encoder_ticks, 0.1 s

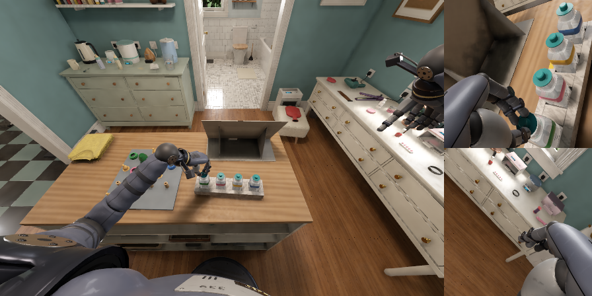R joints 103 56 -92 83 59 -100 85, 604 -453 405, 0 0 -100, 43 -90 0, 96, tips 15 -12 123, 21 106 124, 4 106 125, -13 107 122, -28 104 102. L joints 13 36 -21 118 44 -75 -1, 467 175 139, -2 -3 -100, -80 60 0, 10, tips 14 -35 125, 24 -61 126, 6 -58 125, -10 -42 58, -22 -41 52. Torso joints 845. Base. Camera 128 16 705, 66 14 -74, 20 -98 0
3225,2682,1006,2989,2715,911,3018,96,15,-12,123,21,106,124,4,106,125,-13,107,122,-28,104,102,2192,2455,1809,3388,2549,1198,2031,10,14,-35,125,24,-61,126,6,-58,125,-10,-42,58,-22,-41,52,845,0,0,2048

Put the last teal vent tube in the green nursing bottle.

3226,2682,1006,2989,2715,911,3018,96,15,-12,123,21,106,124,4,106,125,-13,107,122,-28,104,102,2205,2476,1830,3407,2578,1172,2039,19,14,-28,125,24,-68,126,6,-65,125,-10,-42,59,-22,-41,53,845,0,0,2048
